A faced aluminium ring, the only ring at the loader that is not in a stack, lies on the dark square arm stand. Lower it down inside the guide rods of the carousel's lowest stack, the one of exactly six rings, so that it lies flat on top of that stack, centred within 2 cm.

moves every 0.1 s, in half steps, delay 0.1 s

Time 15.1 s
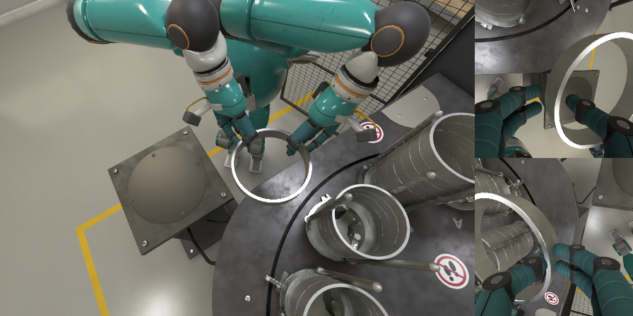C567 R490603305525593472439537570000t500490645i512507646m488507646e417570362 L520604301466592480421461453027t500523646i512478647m488478647e486570361

R500498500498500500500 Lt500494500i500505500m500505500
Lt500494500i500506500m500506500
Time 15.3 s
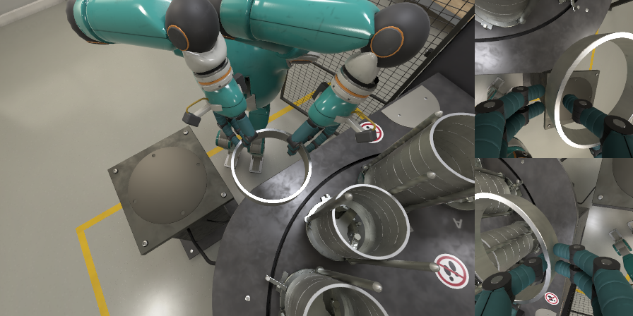C567 R490604305525593472439537570000t500490645i512507646m488507646e417570362 L520604301466592480421461453019t500518646i512482647m488482647e486571361

Lt500494500i500505500m500505500
Lt500494500i500506500m500506500
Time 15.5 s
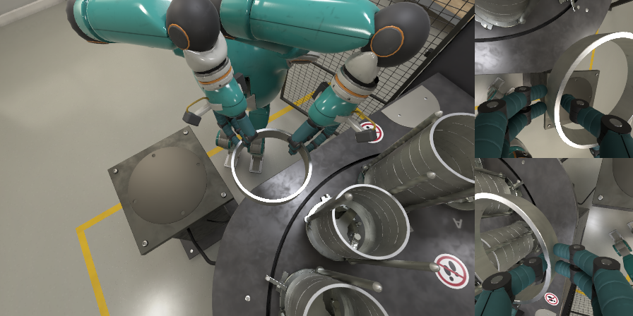C567 R490603305525593472439537570000t500490645i512507646m488507646e417570362 L520604301466592480421461453013t500515646i512485647m488485647e486571361

Lt500494500i500506500m500506500
Lt500494500i500501500m500501500
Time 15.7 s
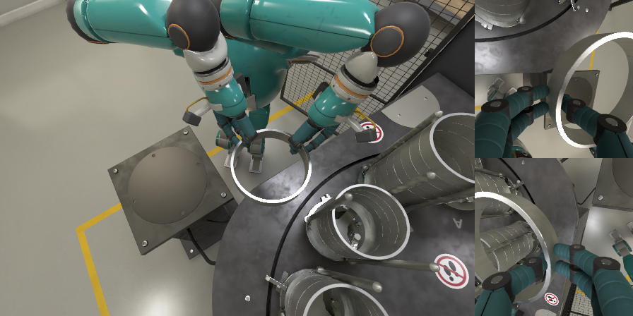C567 R490603305525593472439537570000t500490645i512507646m488507646e417570362 L520604301466592480421461453007t500511646i512487647m488487647e486571361

Lt500495498i500505498m500504498
Lt500486492i500512494m500512494
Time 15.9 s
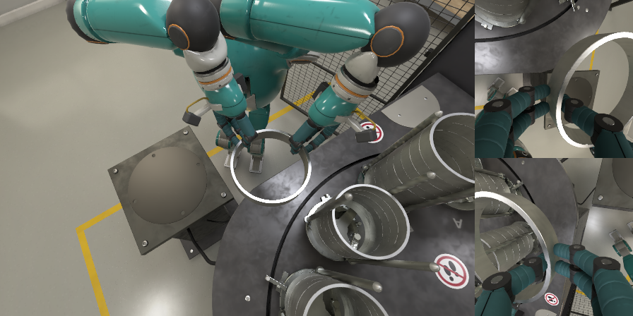C567 R490603305525593472439537570000t500490645i512507646m488507646e417570362 L520604301466592480421461453005t500510647i512487648m488487648e486571361

Lt500478486i500520490m500520490
Lt500476485i500522490m500521490
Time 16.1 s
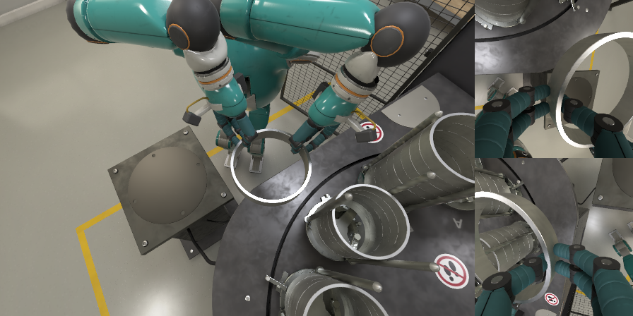C567 R490603305525593472439537570000t500490645i512507646m488507646e417570362 L520604301466592480421461453003t500509645i512489647m488489646e486570361

hold
Li500520491
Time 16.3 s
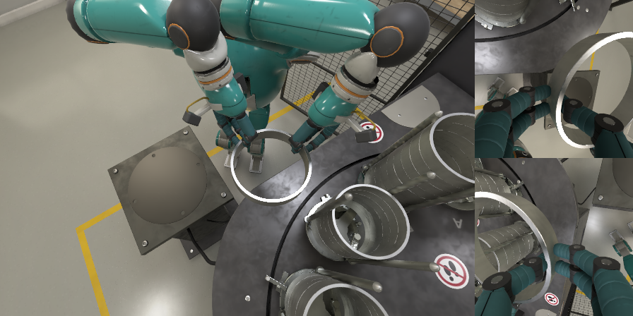C567 R490603305525593472439538570000t500490645i512507646m488507646e417570362 L520604301466592480421461453002t500508645i512489646m488490646e486571361

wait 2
R500502500t500513494i500491496m500491496
Rt500501500i500499500m500499500
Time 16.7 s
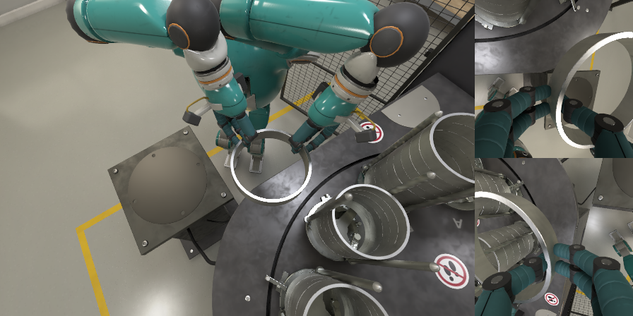C567 R490603305525593472439538570000t500490645i512507646m488507646e417570362 L520604301467592480421461452002t500508645i512490646m488490646e486571361

R500500500t500498500i500501500m500501500
Rt500497500i500503500m500503500
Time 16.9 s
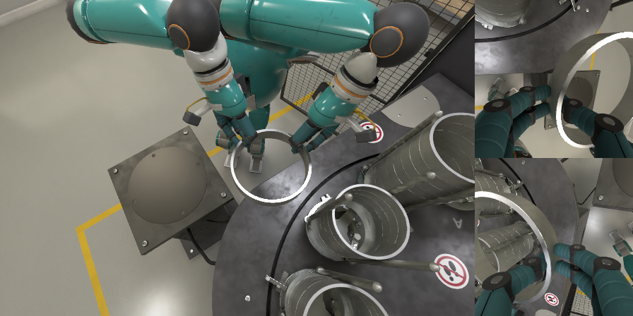C567 R490604305525593472439538570002t500489646i512508646m488508646e416570362 L520604301467592480421461452002t500508645i512489646m488490646e486571361

Rt500497499i500504499m500504499
Rt500493500i500509500m500509500
